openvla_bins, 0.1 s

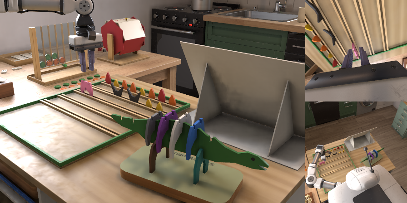R -238 -123 1261, -1 93 37, -78 22 -59, 21. Base. Camera 487, 0 -93 -37

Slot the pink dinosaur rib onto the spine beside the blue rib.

122 130 141 127 121 125 49 128 128 128
